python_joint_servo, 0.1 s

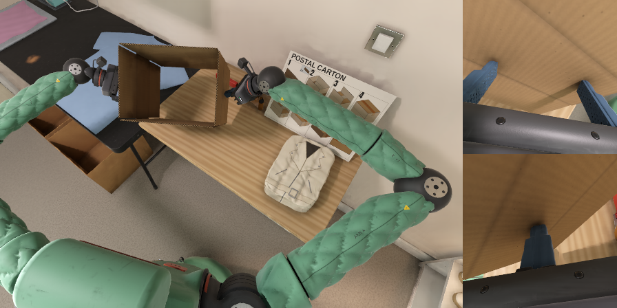R joints 111 57 -97 114 -65 46 -14, 754 -140 1024, 31 70 -65, 92 -40 0, 0. L joints 99 63 -89 106 -36 52 -70, 759 207 1019, 9 -89 -44, -97 2 -23, 110. Torso joints 451. Camera 118 -226 1703, 48 6 -87, 9 -100 -2
right.servo_j([1.934, 1.001, -1.696, 1.982, -1.136, 0.804, -0.249])
right.gripper.move(0.000)
left.servo_j([1.732, 1.095, -1.552, 1.847, -0.623, 0.904, -1.226])
left.gripper.move(0.110)
torso.move(0.451)

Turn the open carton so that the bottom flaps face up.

right.servo_j([1.876, 0.964, -1.645, 1.907, -1.033, 0.856, -0.432])
left.servo_j([1.785, 1.117, -1.604, 1.911, -0.661, 0.863, -0.988])
